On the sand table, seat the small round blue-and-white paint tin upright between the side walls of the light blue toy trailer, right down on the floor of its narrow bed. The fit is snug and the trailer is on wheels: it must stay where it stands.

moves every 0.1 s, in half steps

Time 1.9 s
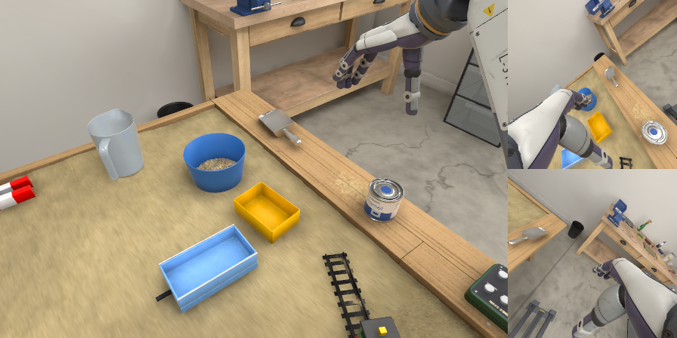C542 R615568453500600500443500582096t515488623i521606624m504606625r487607622l472604602e705528468 L551571371500600500557500418096t515512623i521394624m504394625r487393622l472396602e580574288

hold
L505514502500502500500
L513534506500506500500t500499500i500501500m500501500r500501500l500501500
L522564509500512500500t500496501i500502501
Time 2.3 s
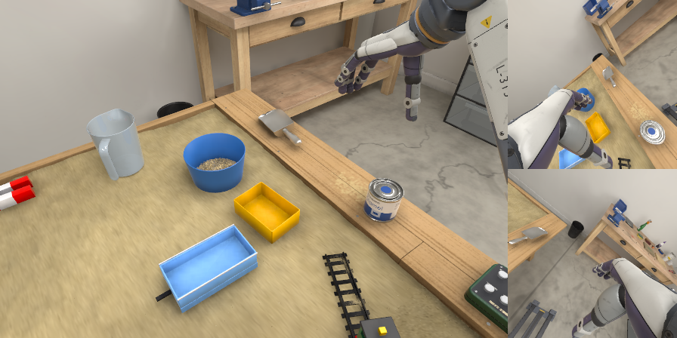C542 R615568453500600500443500582096t515488623i521606624m504606625r487607622l472604602e705528468 L552576372500600500554500416096t515511623i521395624m504394625r487394622l472397603e581577288

L530588512500516500500t500491502i500505501m500503500r500502500l500501501
L538604516500520500500t500500501i500501500m500501500
L542608516500522500500t500501500m500502500r500502500l500501501
L542610516500522500500i500498500
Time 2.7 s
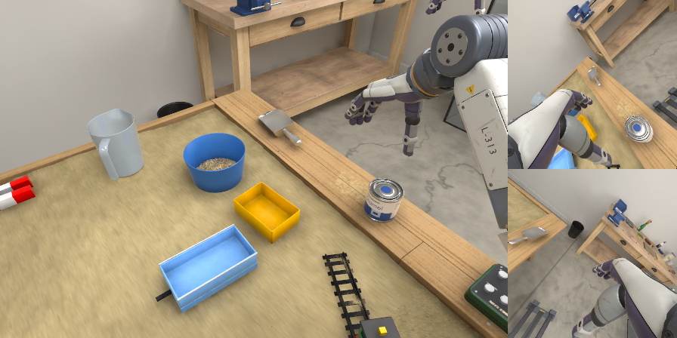C542 R615568453500600500443500582096t515488623i521606624m504606625r487607622l472604602e705528468 L560596375500600500542500409096t515509624i521397625m504396625r488396622l472397603e587592287

L540612517500520500500i500500501r500501500e550558486
L539608518500520500500m500501500r500501500
L540604517500520500500t500499500l500501500
L535586513500516500500
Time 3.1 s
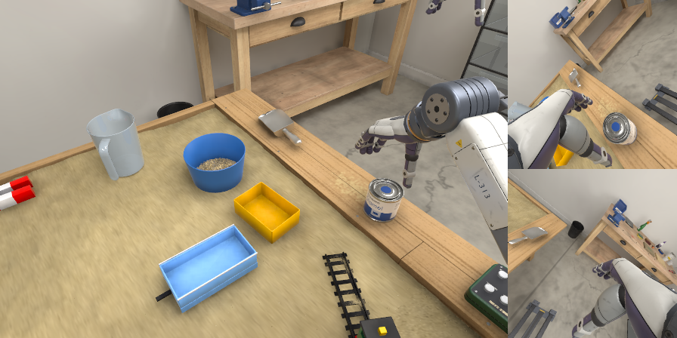C542 R615568453500600500443500582096t515488623i521606624m504606625r487607622l472604602e705528468 L568618378500600500529500404096t515508624i521398625m504397625r488397622l472399604e597602284

L525564510500512500500
L515536507
hold
hold
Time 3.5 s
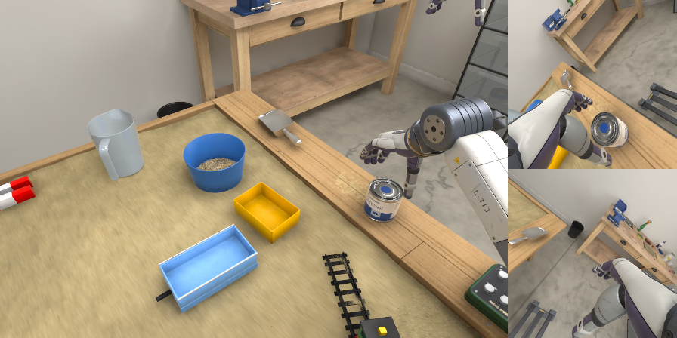C542 R615568453500600500443500582096t515488623i521606624m504606625r487607622l472604602e705528468 L571624379500600500526500403096t515508624i521398625m504397625r488397622l472399603e601606284

hold
L500520500
L500540500
L499558498
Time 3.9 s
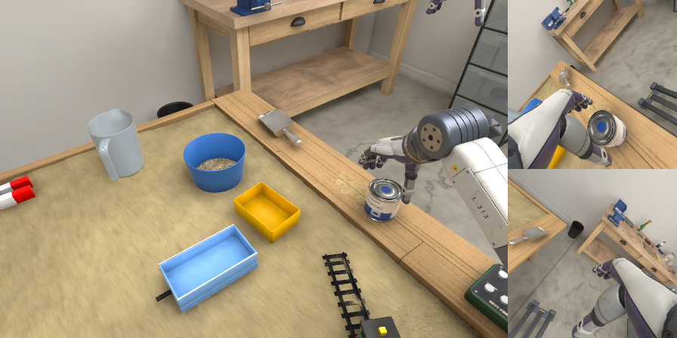C542 R615568453500600500443500582096t515488623i521606624m504606625r487607622l472604602e705528468 L571628379500600500526500403096t515508624i521398625m504397625r488397622l472399603e603607283

L500562500
L500556500
L500542500
L499522498
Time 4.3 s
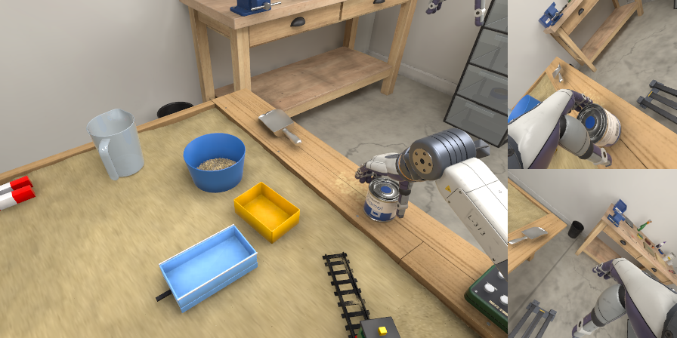C542 R615568453500600500443500582096t515488623i521606624m504606625r487607622l472604602e705528468 L571639379500600500526500403096t515508624i521398625m504397625r488397622l472399603e607610283

hold
L500500500
Lt500493500i500507500m500506500r500506500l501516506
L500500500500502500500t500487500i500513500m500512500r500512500
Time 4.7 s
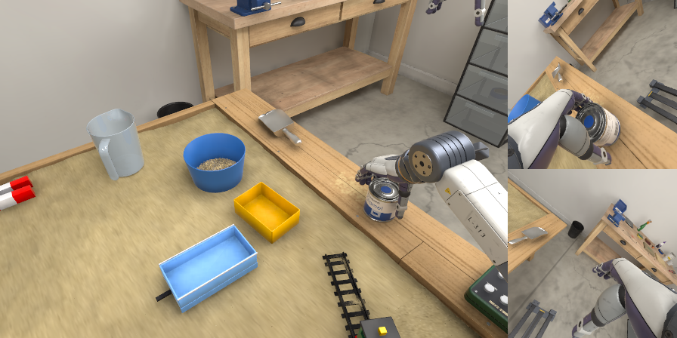C542 R615568453500600500443500582096t515488623i521606624m504606625r487607622l472604602e705528468 L571639379500600500526500403093t515507624i521400626m504399625r488398622l472402605e608610283

Lt500487500m500512500r500512500
Lt500488500i500511500m500512500r500512500
Lt500494500i500497500m500505500r500505500
L500500500t500497500i500501500m500499500r500505500l500499500
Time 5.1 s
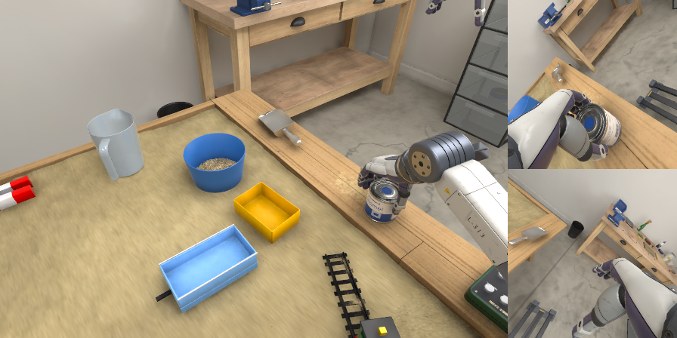C542 R615568453500600500443500582096t515488623i521606624m504606625r487607622l472604602e705528468 L571640379500600500525500403070t515495624i521409625m504411625r488413622l473414609e608610282

Lt501481499i500509500m500503499
Lt502466495i499518499m500508499
Lt503457491i499523499m500512499
L500494500m500513499
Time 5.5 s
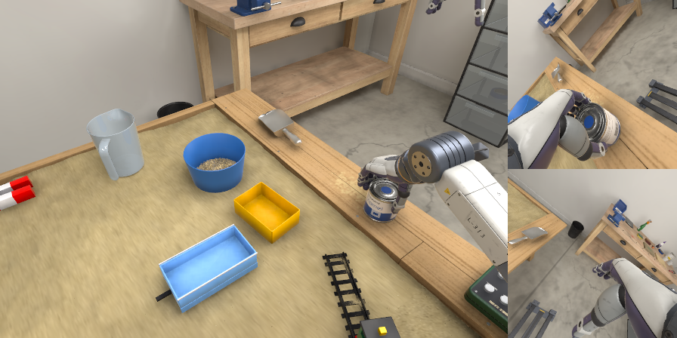C542 R615568453500600500443500582096t515488623i521606624m504606625r487607622l472604602e705528468 L571640379500600500525500403067t515491624i521409625m504410625r488415622l473413609e608610282

L500488500t503459490i499525498m501514498r500501500l500502500
L500476500i499526498m501515498
L500462500t502462491l500501500
L501448502t502465493i500524499m501514499
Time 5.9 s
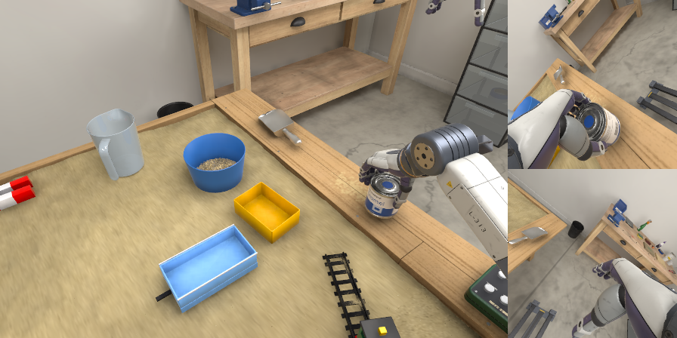C542 R615568453500600500443500582096t515488623i521606624m504606625r487607622l472604602e705528468 L571634379500600500525500403066t516490624i521409625m504410625r488416622l473415609e606609282

L499442503t501469494i500521499m501513499
L499446503t501472496i500518500m500512499r500501500
L498458501t500475497i499517500m500511499
L502476499t500477497
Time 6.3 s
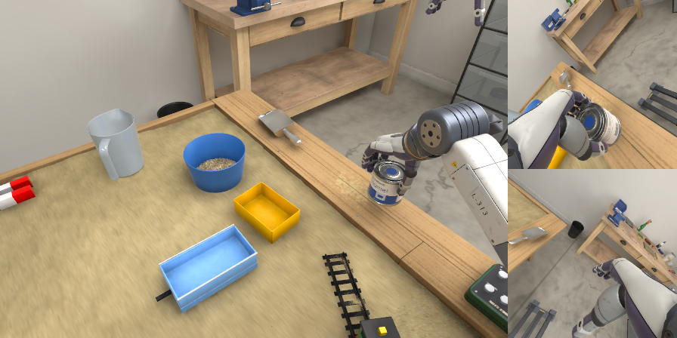C542 R615568453500600500443500582096t515488623i521606624m504606625r487607622l472604602e705528468 L570626379500600500525500403067t515491625i522409625m504410625r488416622l473415609e602606283

Lt501476497m500510499
L500496500t502469495i499519499m500511499
Lt503462491i499523498m501513498
Lt503459490i499525498m501514498
L492494496500496500500
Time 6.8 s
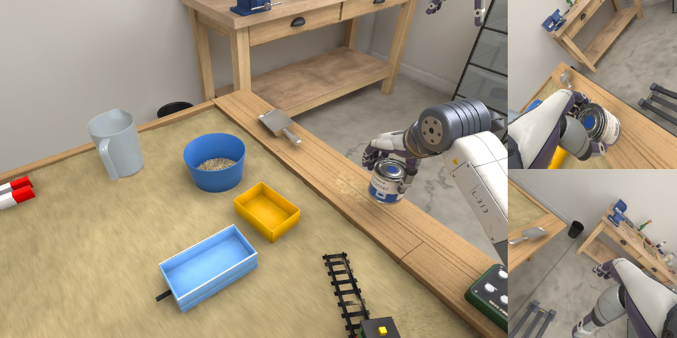C542 R615568453500600500443500582096t515488623i521606624m504606625r487607622l472604602e705528468 L570625379500600500525500403066t515491624i521410625m504410625r488416622l473415609e601605283

L479486491500490500500t503460491r500501500
L458478484500482500500t503462491i499524498
L437474474500474500500t503466493i499521499m500512498
L417476467500468500500t502470495i499519500m500511499
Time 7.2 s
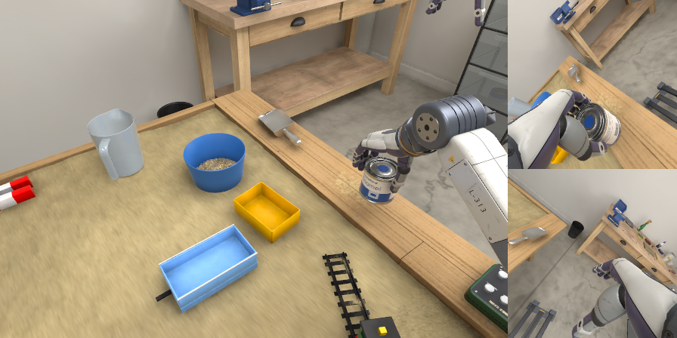C542 R615568453500600500443500582096t515488623i521606624m504606625r487607622l472604602e705528468 L565622377500600500533500406066t515491625i521410625m504410625r488416622l473415609e600604284

L404480459500464500500t502472496i499517500
L396486456501464502500t501474496m501510499
L393492454501464502500t501475496r500503500
L394496456501464502500t501474496
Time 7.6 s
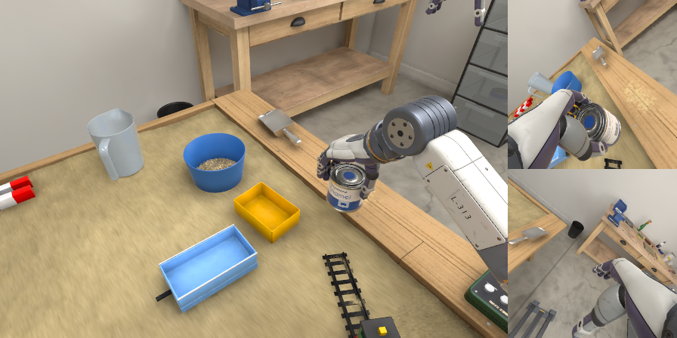C542 R615568453500600500443500582096t515488623i521606624m504606625r487607622l472604602e705528468 L545619369500600500555500416067t515491624i521409625m504410625r487416622l473415609e597603284

L394498456498464501500t502469495i499520499m501512499r500504500
L391498455498464501500t502465494i499522499r500502500
L391498453498464501500t502464493m500513499
L391498453501464502500r500501500
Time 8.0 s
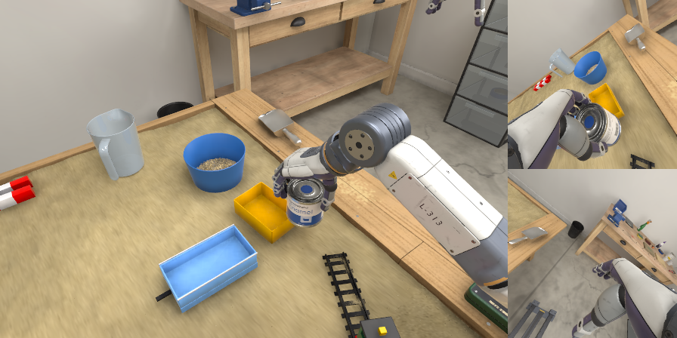C542 R615568453500600500443500582096t515488623i521606624m504606625r487607622l472604602e705528468 L524619360501600500574499432067t516491624i521410625m504410625r487418622l473415609e592599287

L391496455501464502500t502465493
L391496455499464503500
L391496453499464503500
L393498454499466503500
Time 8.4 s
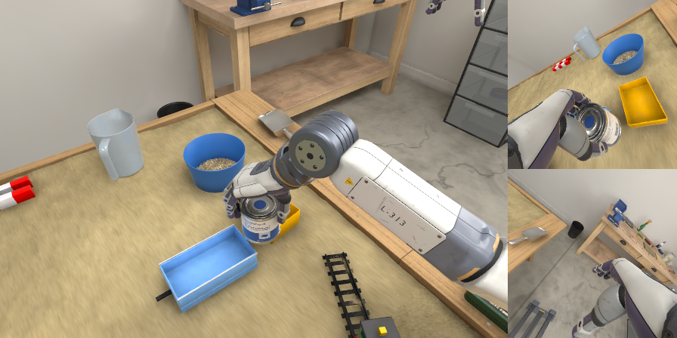C542 R615568453500600500443500582096t515488623i521606624m504606625r487607622l472604602e705528468 L499619350501600500589499455066t516491624i521410625m503410626r487417622l473415609e585592292

L394498456499466503500t501466494
L402502460499468503500
L417512467499472503500t501467494i500521499m501512498
L445522478501480502500
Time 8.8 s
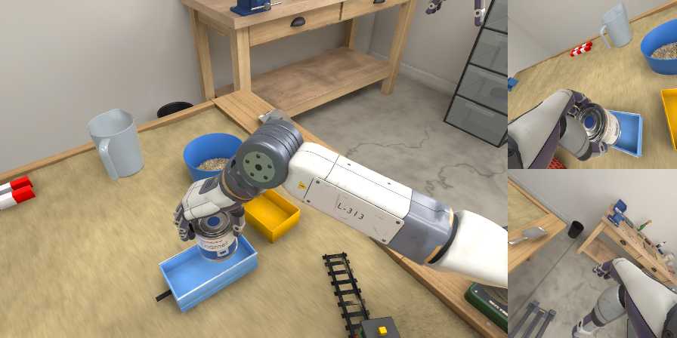C542 R615568453500600500443500582096t515488623i521606624m504606625r487607622l472604602e705528468 L482619342501600500596499474067t515491624i521410625m503410626r487417622l473415609e577586301

L473528491
L490524497
hold
Lt501468495i499520499m501511499
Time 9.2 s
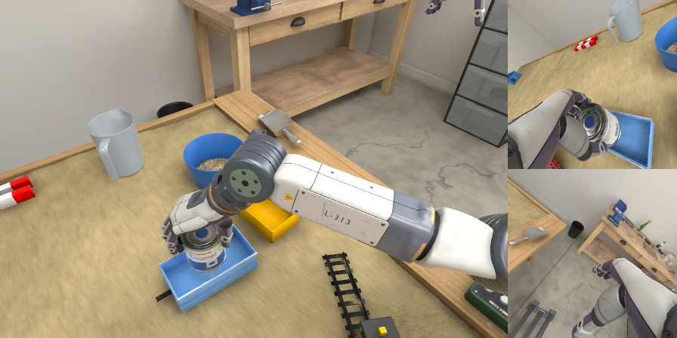C542 R615568453500600500443500582096t515488623i521606624m504606625r487607622l472604602e705528468 L476625340500600500598500480067t515491624i522410625m504410625r487417622l473415609e576587304

hold
hold
L501504502
L500510504t502467494
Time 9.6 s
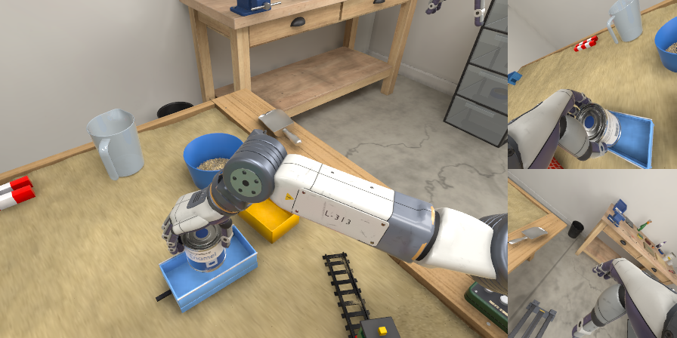C542 R615568453500600500443500582096t515488623i521606624m504606625r487607622l472604602e705528468 L476625340500600500598500480067t515492625i522410625m504410625r487417622l473415609e576587304

L499514503
L499512503t502466494i498521499r501501500
L500516500
L500520500t502465493m500512498
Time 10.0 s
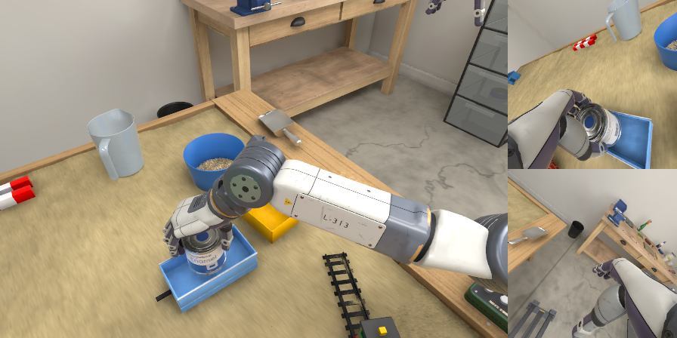C542 R615568453500600500443500582096t515488623i521606624m504606625r487607622l472604602e705528468 L476628341500600500598500480067t515491625i521410625m504410625r487417622l473415609e576589305

L500522500
L500522500
L500524500
L502524499
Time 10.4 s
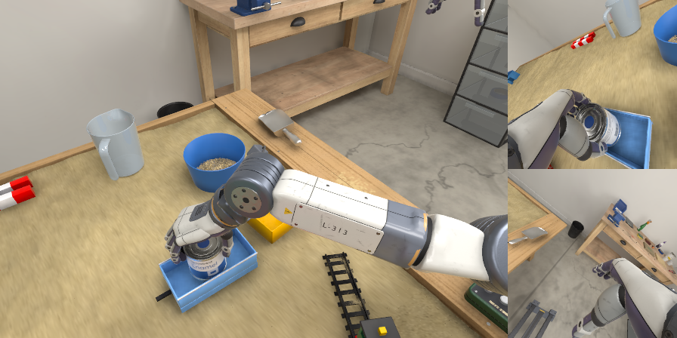C542 R615568453500600500443500582096t515488623i521606624m504606625r487607622l472604602e705528468 L476633341500600500598500480066t515491624i521410625m504410625r488417622l473415609e576590306

L500520500
L500514500t502467494r500502499
L500508500
hold
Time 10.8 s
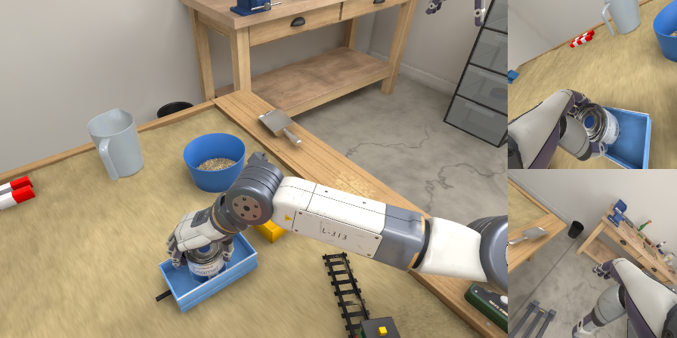C542 R615568453500600500443500582096t515488623i521606624m504606625r487607622l472604602e705528468 L475636341500600500598500480066t515491624i521410625m504410625r487418621l473415609e577592307

hold
hold
hold
Lt501477497i499514500m501508499r500501500
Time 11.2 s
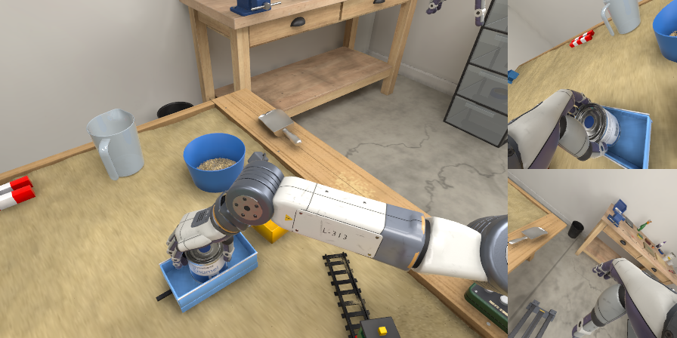C542 R615568453500600500443500582096t515488623i521606624m504606625r487607622l472604602e705528468 L476637341500600500598500480067t515491624i521410625m504411625r487418621l473415609e577592307

L500506500t500493500i500504500m500502500r500501500
Lt500501500i500499500m500499500r500499500l500499500
Lt500503500i500497500m500497500r500496500l500496500
Lt500503500i500496500m500496500r500495500l500495500
